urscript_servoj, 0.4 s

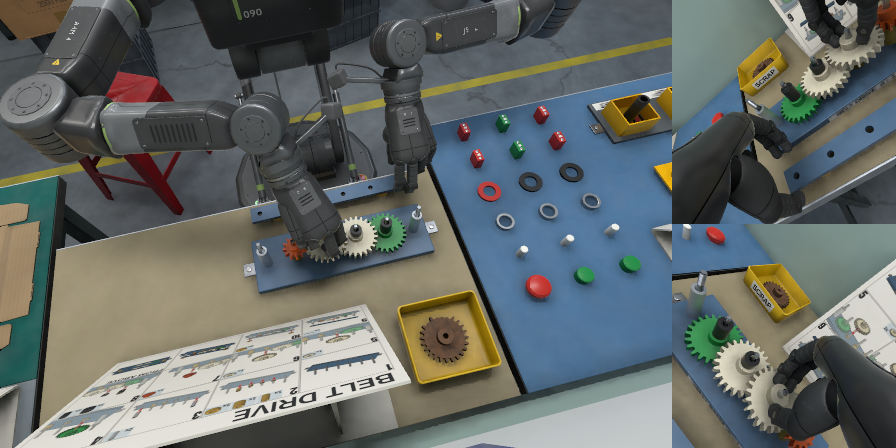R joints 96 25 -87 101 -124 71 -121, 550 -5 70, 0 0 -100, 93 36 0, 19, tips 14 29 124, 24 64 125, 5 62 125, -10 43 56, -22 42 51. L joints 85 51 -80 133 46 -89 79, 447 155 52, 0 0 -100, -100 0 0, 46, tips 15 -16 124, 24 -77 126, 6 -78 125, -10 -41 66, -22 -39 60. Torso joints 181. Base. Camera 838 -24 673, -45 6 -89, 23 97 -5
servoj([1.6825, 0.4446, -1.5211, 1.7654, -2.1614, 1.2393, -2.1115]) # right
rq_move(205) # right
set_thumb([0.014, 0.029, 0.124]) # right
set_index([0.024, 0.064, 0.125]) # right
set_middle([0.005, 0.062, 0.125]) # right
set_ring([-0.010, 0.043, 0.056]) # right
set_little([-0.022, 0.042, 0.051]) # right
servoj([1.4898, 0.8819, -1.3891, 2.3198, 0.8066, -1.5569, 1.3849]) # left
rq_move(132) # left
set_thumb([0.015, -0.016, 0.124]) # left
set_index([0.024, -0.077, 0.126]) # left
set_middle([0.006, -0.078, 0.125]) # left
set_ring([-0.010, -0.041, 0.066]) # left
set_little([-0.022, -0.039, 0.060]) # left
set_torso([0.181])
set_base([0.000, 0.000, 0.0000])

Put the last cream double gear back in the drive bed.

servoj([1.7184, 0.4460, -1.5001, 1.7740, -2.1179, 1.2707, -2.1209]) # right
rq_move(143) # right
set_thumb([0.015, 0.015, 0.124]) # right
set_index([0.024, 0.078, 0.125]) # right
set_middle([0.005, 0.076, 0.125]) # right
set_ring([-0.010, 0.041, 0.060]) # right
set_little([-0.022, 0.042, 0.054]) # right
rq_move(131) # left
set_thumb([0.015, -0.017, 0.124]) # left
set_ring([-0.010, -0.041, 0.065]) # left
set_little([-0.021, -0.039, 0.059]) # left
set_base([0.000, 0.000, -0.0002])
